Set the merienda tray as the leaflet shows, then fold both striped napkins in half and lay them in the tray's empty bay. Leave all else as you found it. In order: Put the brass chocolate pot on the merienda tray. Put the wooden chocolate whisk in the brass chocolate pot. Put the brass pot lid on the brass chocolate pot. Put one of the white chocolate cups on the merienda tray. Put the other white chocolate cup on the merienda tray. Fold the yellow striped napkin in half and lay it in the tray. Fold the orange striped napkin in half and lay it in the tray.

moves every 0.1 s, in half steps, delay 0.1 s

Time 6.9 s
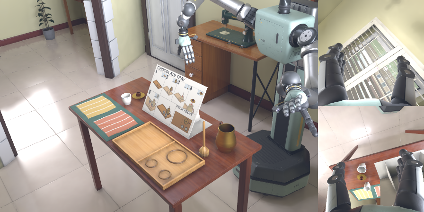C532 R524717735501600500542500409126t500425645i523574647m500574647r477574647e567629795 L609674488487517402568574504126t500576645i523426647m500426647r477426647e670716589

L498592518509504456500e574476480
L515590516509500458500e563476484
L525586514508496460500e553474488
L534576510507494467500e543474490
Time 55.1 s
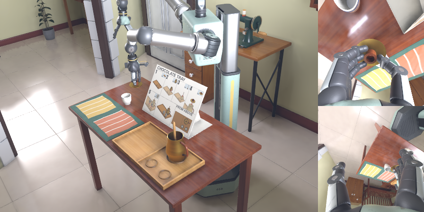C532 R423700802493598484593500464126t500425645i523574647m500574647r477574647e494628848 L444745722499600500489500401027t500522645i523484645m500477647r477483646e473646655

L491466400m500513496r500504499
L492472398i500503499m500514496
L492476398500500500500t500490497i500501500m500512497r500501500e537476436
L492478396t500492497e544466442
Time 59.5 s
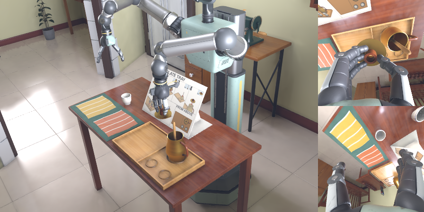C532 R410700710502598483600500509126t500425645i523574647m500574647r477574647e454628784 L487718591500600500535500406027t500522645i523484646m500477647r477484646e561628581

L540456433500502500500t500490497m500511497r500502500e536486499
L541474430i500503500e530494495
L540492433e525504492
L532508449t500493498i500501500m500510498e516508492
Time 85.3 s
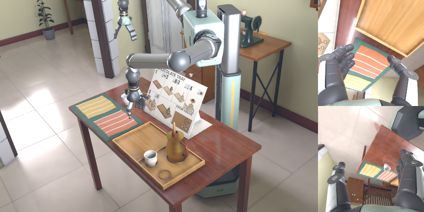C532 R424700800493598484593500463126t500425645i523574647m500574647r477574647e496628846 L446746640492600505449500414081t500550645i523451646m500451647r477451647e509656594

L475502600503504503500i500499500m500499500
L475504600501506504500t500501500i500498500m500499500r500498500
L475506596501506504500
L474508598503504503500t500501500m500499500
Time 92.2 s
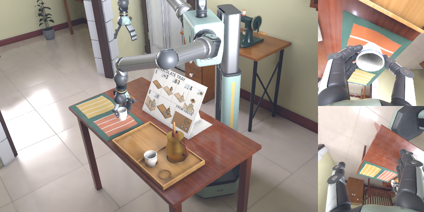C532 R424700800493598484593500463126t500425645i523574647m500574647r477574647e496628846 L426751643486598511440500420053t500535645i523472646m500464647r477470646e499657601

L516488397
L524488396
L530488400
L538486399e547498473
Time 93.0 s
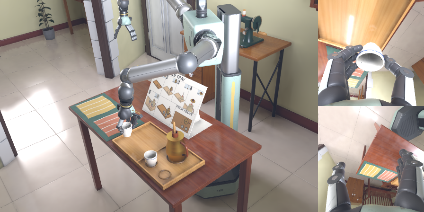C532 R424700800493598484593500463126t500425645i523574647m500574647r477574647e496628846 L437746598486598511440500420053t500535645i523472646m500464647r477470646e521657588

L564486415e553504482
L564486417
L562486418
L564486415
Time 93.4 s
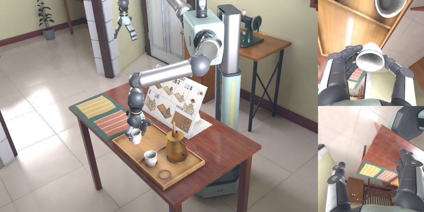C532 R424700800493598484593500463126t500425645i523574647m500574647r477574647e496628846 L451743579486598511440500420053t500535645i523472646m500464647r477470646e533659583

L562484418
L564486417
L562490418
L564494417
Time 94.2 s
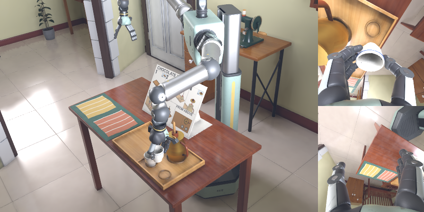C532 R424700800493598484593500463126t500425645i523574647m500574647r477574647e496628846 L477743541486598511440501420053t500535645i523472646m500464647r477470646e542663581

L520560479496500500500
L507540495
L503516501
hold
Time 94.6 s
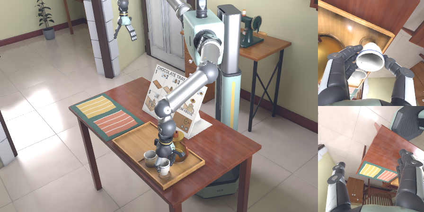C532 R424700799493598484593500463126t500425645i523574647m500574647r477574647e496628846 L481756535487599510440500420053t500535645i523472646m500464647r477470646e541667581

L501496502
hold
hold
hold
L502496506
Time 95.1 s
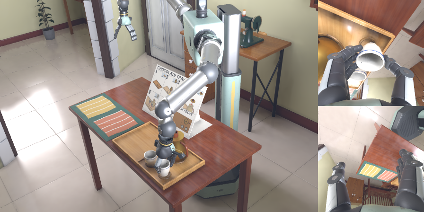C532 R424700799493598484593500463126t500425645i523574647m500574647r477574647e496628846 L481757535486599510440500420053t500535645i523472646m500464647r477470646e541667581

L500496506
hold
hold
hold
L504506509504500499500
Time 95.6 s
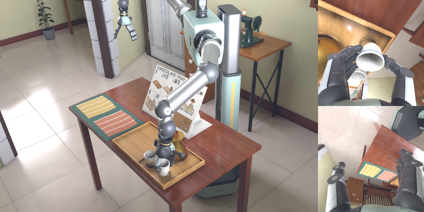C532 R424700799493598484593500463126t500425645i523574647m500574647r477574647e496628846 L481757535486599510440500420053t500535645i523472646m500464647r477470646e541667581

L505514513505500496500
L505516509
L504512505
L503510503
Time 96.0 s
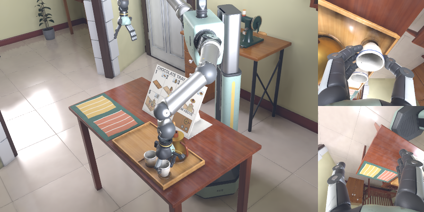C532 R424700799493598484593500463126t500425645i523574647m500574647r477574647e496628846 L481759537488599512440503420053t500535645i523472646m500464647r477470646e540668581

L503510501
hold
L501500504
hold
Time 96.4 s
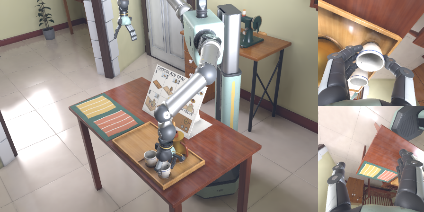C532 R424700799493598484593500463126t500425645i523574647m500574647r477574647e496628846 L482762537488599512440503420053t500535645i523472646m500464647r477470646e539669581

hold
Lt500489498i500502500m500511498r500505499
Lt500496500i500501500m500504500r500502500
Lt500501500i500499500m500499500r500499500
hold
Li500499500m500499500r500499500
Lt500501500i500499500m500499500r500499500
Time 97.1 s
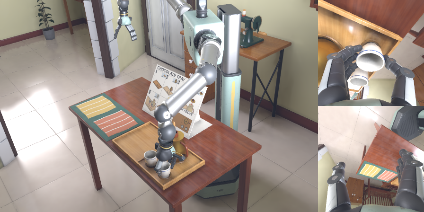C532 R424700800493598484593500463126t500425645i523574647m500574647r477574647e496628846 L482763537488599512440503420057t500537645i523471646m500462647r477469646e540669581

L503498501t500503500i500497500m500497500r500497500
Lt500507500i500490500m500494500r500491500
Lt500510500i500486501m500491500r500488500
Lt500509500i500487501m500492500r500488500
Lm500496499
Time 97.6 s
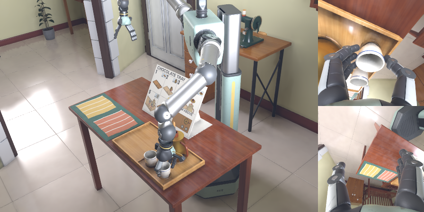C532 R424700800493598484593500463126t500425645i523574647m500574647r477574647e496628846 L482763537488599512440503420068t500542645i523463646m500457647r477462647e539669581

Lt500503500i500496500
Lt500501500m500501500
Lm500501500
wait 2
R505498481500498500500t500501500 L498480505498500501500
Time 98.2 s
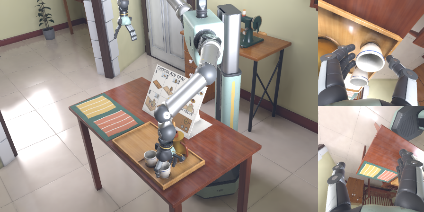C532 R424700800493598484593500463126t500425645i523574647m500574647r477574647e496628846 L482763537488599512440503420076t500547645i523455647m500454647r477454647e539669581

R512498459502494499500t500507502i500497501m500497501r500497501 L492462512r500501500
R515496445504492500500t500501500i500499500m500499500r500499500 L477446528498502501500m500501500
R515496434503490501500t500503500i500496500m500496500r500496500 L460436546496506501500t500499500i500501500m500502500r500502500
R514496432502490499500t500502499i500496500m500496500r500496500 L448434559496514500500t500497500
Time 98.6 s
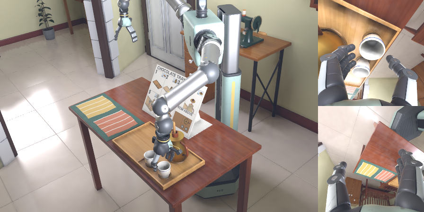C532 R426700789494599486594501467126t500428646i523572647m500572647r477572647e494626843 L478754541488599510439501421076t500547645i523455647m500454647r477455647e542667580

R515496434502492499500t500503499i500496499m500496499r500496499e478476461 L440436566497518499500t500491500i500505500m500505500r500504500
R513496435502492499500t500503499i500496499m500496499r500496499 L437442570499518496500t500498500i500502500m500502500r500502500
R515494434502490499500t500504500i500496500m500496500r500496500 L437444570499518496500t500494500i500503500m500504500r500504500
R515496434502490499500t500503500i500495500m500495500r500495500 L437446570499518498500t500501500i500501500m500501500r500501500
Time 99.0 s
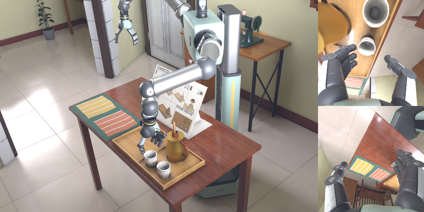C532 R429699776495599487596501473118t500431645i523567647m500567647r477567647e489621835 L467742553490599509430499428068t500543645i523457647m500457647r477457647e539662581

R515496434503490501500t500504500i500495500m500495500r500495500 L437446570499518498500t500499500m500502500r500501500e446460521
R517494433503490501500t500507500i500495500m500495500r500495500 L438444572499516498500i500502500r500501500e442448527
R517494433502492499500t500504500i500495500m500495500r500495500 L438442573497516499500t500499500m500502500r500502500e441448531
R515496434502492499500t500506500i500495500m500495500r500495500 L446446577497518499500t500498500i500501500m500501500r500501500e444454533
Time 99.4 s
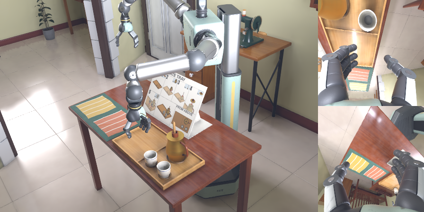C532 R432698758496599490598502481105t500438645i523560647m500560647r477560647e485617826 L451728570493599508421500439065t500542645i523459647m500459647r477459647e528653586

R514496432502490499500t500507500i500495500m500495500r500495500 L451446584499518498500t500492499i500503500m500504500r500504500e451456534
R514494432502490499500t500508499i500495500m500495500r500495500 L462448590499518498500t500498500m500503500r500503500e459456533
R515496434502492499500t500508499i500495500m500495500r500495500 L472450593497518499500t500493500i500504500m500504500r500504500e467456532
R517496433503490501500t500507500i500495500m500495500r500495500 L484452596497518499500t500500501i500501500m500501500r500501500e477456530
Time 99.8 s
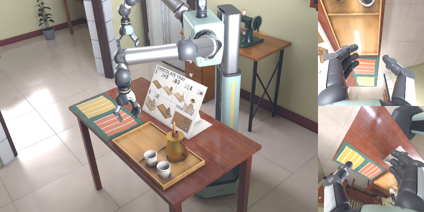C532 R435698743498600492599501488091t500445645i523554647m500554647r477554647e480614814 L442718588496600507413500451058t500538645i523461647m500462647r477462647e519643592

R516494431503490501500t500506500i500495500m500495500r500495500 L493454604497518499500t500498500i500501500m500501500r500501500e483460528
R515494434502492499500t500505500i500495500m500495500r500495500 L503458602497518499500t500501500i500503500m500502500r500502500e490460525
R514494432502492499500t500501500i500495500m500495500r500495500 L508460604497518499500t500499500i500502500e494454528
R515496434504490500500t500503500i500495500m500495500r500495500 L515462604497518499500t500498500i500501500m500501500r500501500e496448534
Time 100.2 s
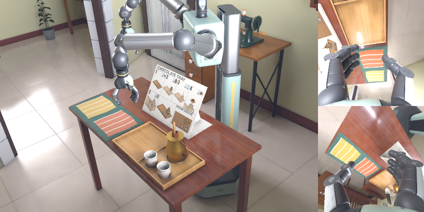C532 R438697727499600494600501495079t500451645i523548647m500548647r477548647e477612800 L441708610498600504407499463055t500536645i523464647m500464647r477464647e517633598

R515496434503490501500i500495500m500495500r500495500 L518466602499516498500t500492499i500503500m500503500r500503500e496456534
R515494434502492499500t500506500i500495500m500495500r500495500 L518464602499516498500t500498500e491464531
R515496434502492499500t500508500i500495500m500495500r500495500 L518464602499518498500t500494499i500504499m500504499r500504499e490456540
R516496431503490501500t500509500i500495500m500495500r500495500 L518464602499518498500t500501500i500501500m500501500r500501500e491456544
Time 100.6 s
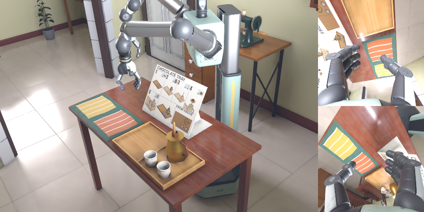C532 R441696714499600496600501501072t500453645i523543647m500543647r477543647e476610785 L445702629499600502404500474049t500532645i523466647m500466647r477466647e516624605

R515496434503490501500t500509500i500495500m500495500r500495500 L517468594497514499500t500499500i500501500m500501500r500501500e487468539
R515494434502490499500t500504500i500495500m500495500r500495500 L514472574498512501500t500501500i500502500m500502500r500502500
R515494434502492499500t500505500i500495500m500495500r500495500 L510480552500508500500t500501500m500502500r500502500
R514496441503492501500t500505500i500495500m500495500r500495500 L506490526
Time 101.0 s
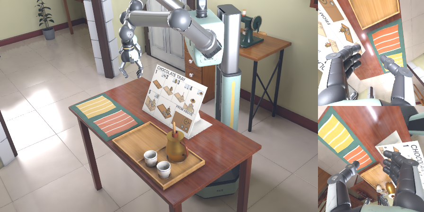C532 R444696698500600499600500509058t500462645i523538647m500538647r477538647e478610769 L449696649499600500401499485046t500532645i523468647m500468646r477468646e515615613

R512496453i500495500m500495500r500495500 L503496507502502499500
R507498474500496500500t500508499
Rt500517496i500491499m500491499r500491499 L501498504500500500500
Rt500502500i500499500m500499500r500499500
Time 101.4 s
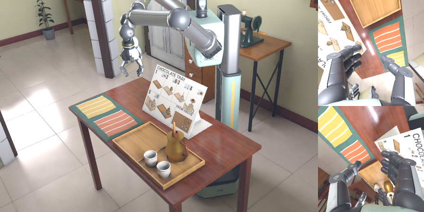C532 R446695687500600501599500513047t500467645i523532647m500532647r477532647e481611757 L449695652500600500401500487045t500532645i523469647m500469646r477469646e514615614

R502498506t500496501
hold
hold
L504500499
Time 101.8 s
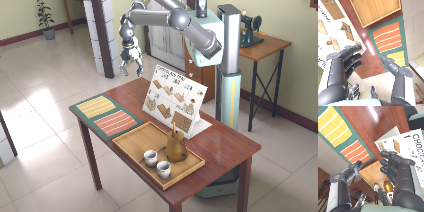C532 R446695688500600500599500514044t500469645i523531647m500531647r477531647e480611758 L449695652500600500401500487045t500532645i523469647m500469646r477469646e514615614

hold
hold
hold
B500498501
B499493504
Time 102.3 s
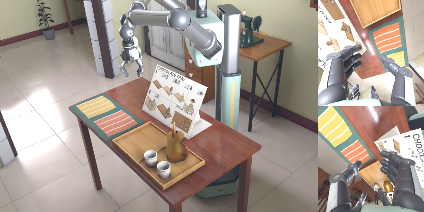C532 R446695688500600500599500514045t500468645i523531647m500531647r477531647e480611758 L449695652500600500401500487045t500532645i523469647m500469646r477469646e514615614

B498485508
B497476513
B497467517
B496461520
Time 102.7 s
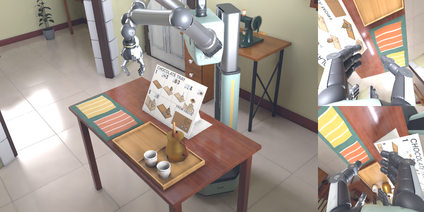C532 R447695692500600501599500517045t500468645i523531647m500531647r477531647e479611762 L451695656500600501401500484045t500532645i523469647m500469646r477469646e517615619

B495454524
B495448528
B495443531
B495440532
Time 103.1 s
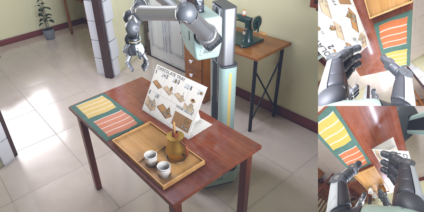C532 R449695704500600500597500524045t500468645i523531647m500531647r477531647e476611776 L456695669500600500403500476045t500532645i523469647m500469646r477469646e524615636

B494436534
B494432536
B494432536
B494431537
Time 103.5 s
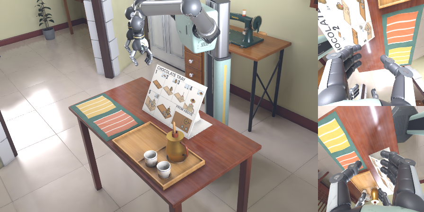C532 R450695721500600500594500534045t500468645i523531647m500531647r477531647e469611795 L461695687500600500406500466045t500532645i523469647m500469646r477469646e531615660

B494432537
B494433536
B494436534
B494439532
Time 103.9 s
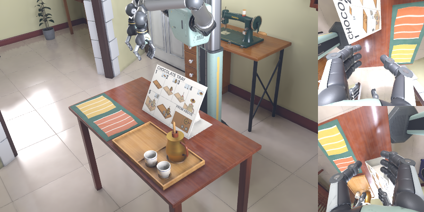C532 R449695739500600500589500545045t500468645i523531647m500531647r477531647e460611814 L464695706500600500411500455045t500532645i523469647m500469646r477469646e537615688

B495443530
B495447529
B496454525
L503498501 B496461520
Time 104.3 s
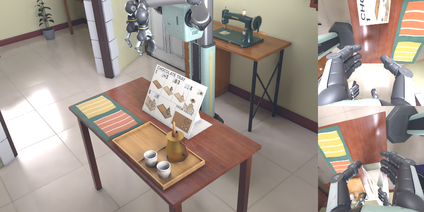C532 R447695752500600500585500552045t500468645i523531647m500531647r477531647e451611829 L464695720500600500415500448045t500532645i523469647m500469646r477469646e539615711

B496467517
B497474514
B498484509
B499491505
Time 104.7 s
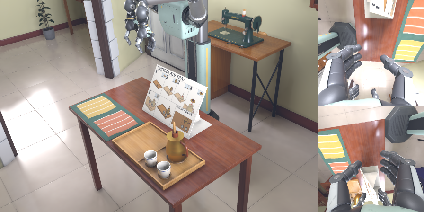C532 R445695761500600500582500557045t500468645i523531647m500531647r477531647e444611838 L464695730500600500418500443045t500532645i523469647m500469646r477469646e540615725

B500496503
B500496506
B500491512
B500485520
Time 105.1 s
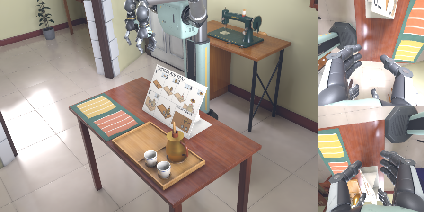C532 R446695761500600500581500558045t500468645i523531647m500531647r477531647e443611839 L465695730500600500419500442045t500532645i523469647m500469646r477469646e540615727

B501481526
B501476533
B501471539
B501467544
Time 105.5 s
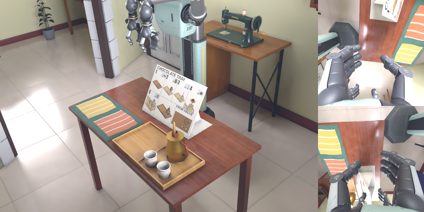C532 R448695761500600500576500565045t500468645i523531647m500531647r477531647e439611839 L470695733500600500424500435045t500532645i523469647m500469646r477469646e544615735

B502463550
B502460555
B502457560
B503453565
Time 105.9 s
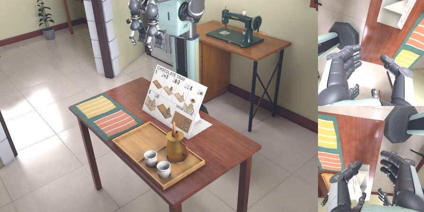C532 R453695762500600500564500577045t500468645i523531647m500531647r477531647e432611837 L479695737500600500435500424045t500532645i523469647m500469646r477469646e552615751

B503449570
B503447573
B504445574
B504443577
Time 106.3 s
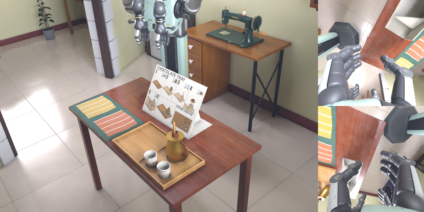C532 R458695764500600500549500587045t500468645i523531647m500531647r477531647e422611833 L489695745500600500451500413045t500532645i523469647m500469646r477469646e558615774

B504442580
B505440583
B505440582
B505440582
